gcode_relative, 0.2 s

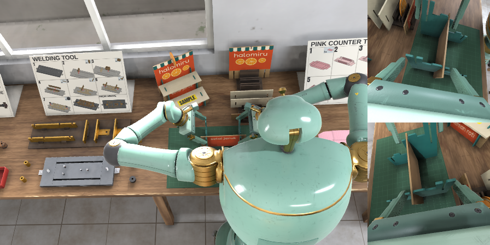R 373 102 78, 0 65 -76, 100 1 0, 107. L 373 259 93, 0 -65 -76, -100 -1 0, 107. Base. Camera -429 197 1507, 51 9 -86, 1 -100 -10

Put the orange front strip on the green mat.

T1 G91 G1 X0.3 Y-2.5 Z3.1
T2 G91 G1 X2.3 Y13.7 Z25.9 A0.5 B0.1 C0.0 S107.3
